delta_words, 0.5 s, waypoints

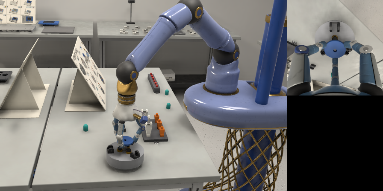R -38 611 1037, 0 100 0, -98 0 -22, 51, tips 0 -34 146, 29 16 146, -29 17 146. Base. Camera 1526, 2 39 92, 100 -4 0

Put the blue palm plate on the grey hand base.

R down 20 tipaway 0 close 14t500521492i474485487m527486488 B500500500
